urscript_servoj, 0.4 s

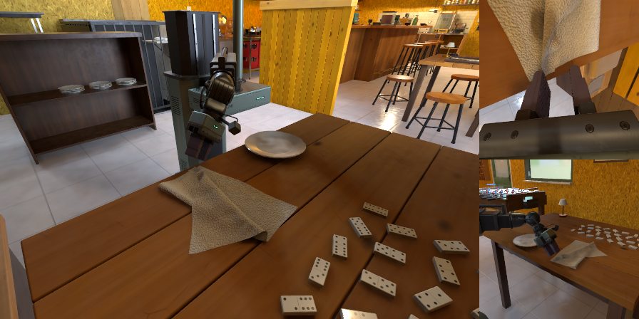R joints 43 53 32 -24 -60 -48, 426 -442 51, 12 -60 -79, 16 -77 62, 28. Torso joints 475. Camera 906 -750 359, -62 61 -50, 70 71 1
servoj([0.7531, 0.053, 0.032, -0.4256, -1.0456, -0.8391])
rq_move(179)
set_torso([0.475])

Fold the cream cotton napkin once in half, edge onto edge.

servoj([0.7849, 0.075, 0.055, -0.2695, -0.8810, -0.8224])
rq_move(140)
